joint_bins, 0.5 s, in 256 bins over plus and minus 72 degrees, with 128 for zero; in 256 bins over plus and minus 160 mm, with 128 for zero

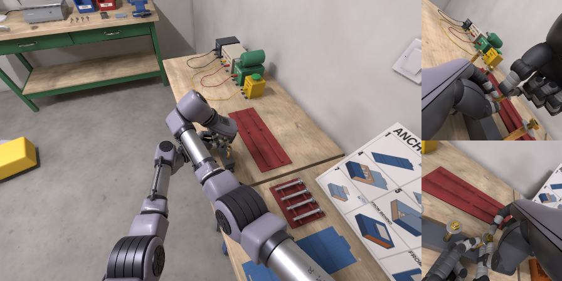R joints 62 -18 35 -45 -109 103, 653 -191 897, 0 0 -100, -12 -99 0, 6, tips 16 31 107, 22 61 110, 5 44 63, -12 43 56, -28 41 51. L joints 52 -19 33 72 -51 -4, 663 -182 871, -24 -96 -16, -97 25 0, 5, tips 15 -37 124, 21 -57 125, 5 -56 125, -12 -41 61, -27 -39 55. Torso joints 350. Base. Head -16 52. Camera 233 -20 1457, 60 -17 -78, -27 -96 0

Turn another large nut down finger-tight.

114 126 155 120 138 93 30 128 128 129 128 129 128 128 127 135 128 127 134 128 127 133 128 128 129 128 128 128 0 128 128 128 128 128 128 128 128 128 128 128 128 128 128 128 128 128 128 128 128 128
